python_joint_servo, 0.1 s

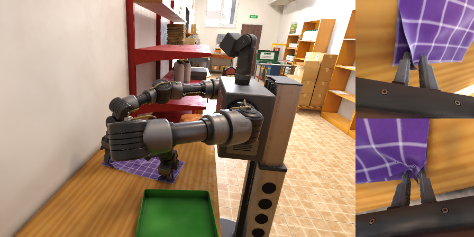R joints 92 -18 -114 41 -68 4 158, 659 52 831, 29 -2 -96, 9 100 1, 16. L joints 94 35 -115 139 -47 -14 -8, 328 124 828, -7 -41 -91, -21 -89 41, 16. Torso joints 666. Base. Camera 224 930 1414, 10 -93 -36, -99 -12 4
right.servo_j([1.600, -0.322, -1.983, 0.708, -1.183, 0.065, 2.753])
right.gripper.move(0.016)
left.servo_j([1.644, 0.618, -2.008, 2.431, -0.824, -0.243, -0.145])
left.gripper.move(0.016)
torso.move(0.666)
base.move(0.000, 0.000, 0.000)

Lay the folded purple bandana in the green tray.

right.servo_j([1.596, -0.339, -1.988, 0.674, -1.178, 0.079, 2.742])
left.servo_j([1.644, 0.636, -2.010, 2.433, -0.824, -0.239, -0.160])
base.move(0.000, 0.000, -0.001)
